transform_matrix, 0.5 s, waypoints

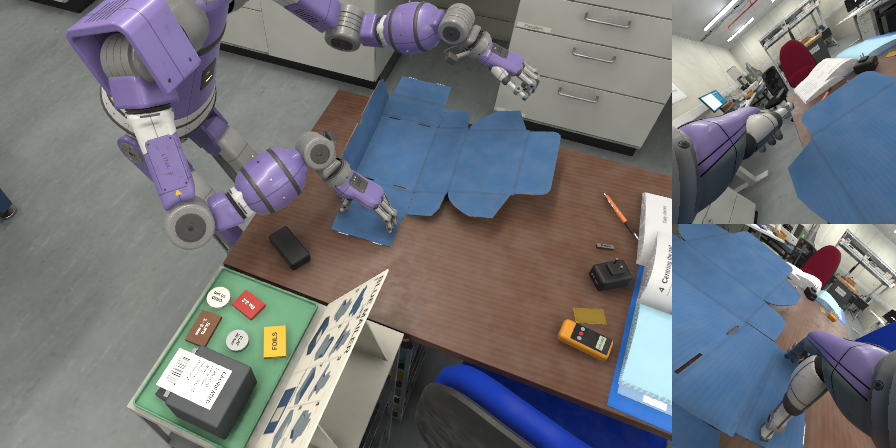R 454 -54 760, 2 0 -100, 99 11 2, 96, tips 15 -12 123, 21 105 124, 4 106 125, -13 107 121. L 650 347 857, 28 2 -96, -96 -8 -28, 0, tips 64 -96 80, 23 -80 105, 5 -84 111, -14 -78 106. Base. Camera 768 -765 1771, -29 52 -80, 90 44 -4
right matrix: -0.115 0.993 0.022 0.454 0.993 0.115 0.002 -0.054 -0.001 0.022 -1.000 0.760; gripper: 0.096; thumb: 0.015 -0.012 0.123; index: 0.021 0.105 0.124; middle: 0.004 0.106 0.125; ring: -0.013 0.107 0.121
left matrix: 0.078 -0.958 0.275 0.650 -0.997 -0.076 0.019 0.347 0.003 -0.276 -0.961 0.857; gripper: 0.000; thumb: 0.064 -0.096 0.080; index: 0.023 -0.080 0.105; middle: 0.005 -0.084 0.111; ring: -0.014 -0.078 0.106
base: 0.000 0.000 0.000

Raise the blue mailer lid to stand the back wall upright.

right matrix: -0.126 0.992 0.023 0.454 0.992 0.126 0.002 -0.054 0.000 0.023 -1.000 0.749; thumb: 0.016 -0.011 0.123; index: 0.021 0.106 0.124; middle: 0.004 0.106 0.126
left matrix: 0.077 -0.956 0.281 0.650 -0.997 -0.074 0.023 0.347 -0.001 -0.282 -0.959 0.857; thumb: 0.074 -0.087 0.083; middle: 0.005 -0.085 0.111
